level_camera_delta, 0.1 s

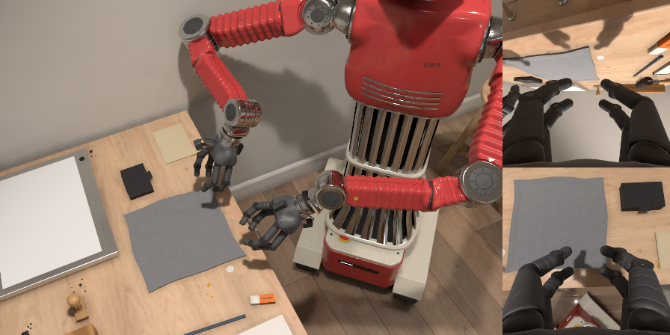R -170 1077 872, -46 87 -19, -39 -1 92, 41, tips 18 -29 147, 18 29 147, -18 29 147, -18 -29 147. L -49 1074 693, -81 57 -12, 15 0 -99, 42, tips 18 29 147, 18 -29 146, -18 -29 146, -18 29 146. Camera 1793, -3 76 65, 100 4 0

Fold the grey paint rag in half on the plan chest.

R493513517499500500501t500500500i500500500m500500500r500500500 L482514500499500500501t500501500i500500500m500500500r500500500
